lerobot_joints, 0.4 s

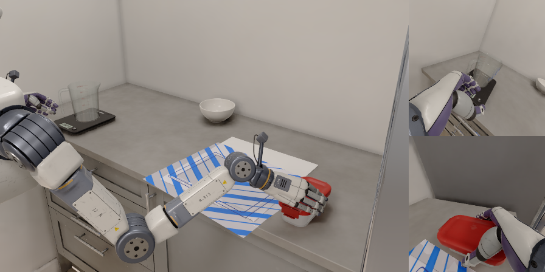R joints 24 17 28 91 -16 -63 68, 605 -601 58, 66 -10 -75, 4 -99 17, 96, tips 16 -13 122, 22 102 125, 4 98 126, -12 102 122, -28 104 102. L joints 26 105 -57 138 -7 -38 173, 463 366 127, 63 -52 -57, -64 -77 0, 34, tips 15 -22 124, 21 -71 126, 4 -72 125, -13 -72 122, -28 -73 109. Torso joints 730. Base. Camera -324 -1005 714, 70 57 -43, 63 -78 -1
{"right_j1.pos": 23.6, "right_j2.pos": 17.3, "right_j3.pos": 27.7, "right_j4.pos": 91.4, "right_j5.pos": -16.2, "right_j6.pos": -62.9, "right_j7.pos": 67.6, "right_grip.pos": 100, "right_thumb_x.pos": 15.7, "right_thumb_y.pos": -12.7, "right_thumb_z.pos": 122.4, "right_index_x.pos": 22.0, "right_index_y.pos": 102.0, "right_index_z.pos": 125.4, "right_middle_x.pos": 3.7, "right_middle_y.pos": 98.1, "right_middle_z.pos": 125.6, "right_ring_x.pos": -12.1, "right_ring_y.pos": 102.4, "right_ring_z.pos": 122.2, "right_little_x.pos": -28.1, "right_little_y.pos": 104.3, "right_little_z.pos": 102.2, "left_j1.pos": 25.9, "left_j2.pos": 105.3, "left_j3.pos": -57.1, "left_j4.pos": 137.8, "left_j5.pos": -7.3, "left_j6.pos": -38.3, "left_j7.pos": 172.8, "left_grip.pos": 35, "left_thumb_x.pos": 14.5, "left_thumb_y.pos": -22.4, "left_thumb_z.pos": 124.3, "left_index_x.pos": 21.2, "left_index_y.pos": -71.3, "left_index_z.pos": 125.5, "left_middle_x.pos": 4.2, "left_middle_y.pos": -71.5, "left_middle_z.pos": 125.5, "left_ring_x.pos": -12.8, "left_ring_y.pos": -72.1, "left_ring_z.pos": 121.6, "left_little_x.pos": -27.6, "left_little_y.pos": -73.3, "left_little_z.pos": 109.5, "t1.pos": 729.9, "forward.pos": 0.0, "left.pos": 0.0, "turn_left.pos": 0.0}

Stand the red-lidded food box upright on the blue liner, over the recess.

{"right_j1.pos": 25.4, "right_j2.pos": 17.6, "right_j3.pos": 27.4, "right_j4.pos": 93.5, "right_j5.pos": -15.8, "right_j6.pos": -66.9, "right_j7.pos": 66.3, "right_grip.pos": 79, "right_thumb_x.pos": 11.7, "right_thumb_y.pos": 8.3, "right_thumb_z.pos": 126.4, "right_index_x.pos": 20.7, "right_index_y.pos": 87.9, "right_index_z.pos": 128.0, "right_middle_x.pos": 4.1, "right_middle_y.pos": 88.4, "right_middle_z.pos": 125.3, "right_ring_x.pos": -12.2, "right_ring_y.pos": 102.0, "right_ring_z.pos": 122.4, "right_little_x.pos": -27.2, "right_little_y.pos": 103.3, "right_little_z.pos": 102.6, "left_j1.pos": 26.0, "left_j2.pos": 105.4, "left_j3.pos": -57.2, "left_j4.pos": 137.8, "left_j5.pos": -7.5, "left_j6.pos": -38.2, "left_j7.pos": 173.0, "left_grip.pos": 36, "left_thumb_x.pos": 14.6, "left_thumb_y.pos": -22.2, "left_thumb_z.pos": 124.3, "left_index_x.pos": 21.2, "left_index_y.pos": -71.6, "left_index_z.pos": 125.7, "left_middle_x.pos": 4.2, "left_middle_y.pos": -71.1, "left_middle_z.pos": 125.7, "left_ring_x.pos": -12.8, "left_ring_y.pos": -72.1, "left_ring_z.pos": 121.6, "left_little_x.pos": -27.5, "left_little_y.pos": -73.4, "left_little_z.pos": 109.5, "t1.pos": 729.8, "forward.pos": 0.0, "left.pos": 0.1, "turn_left.pos": 0.0}
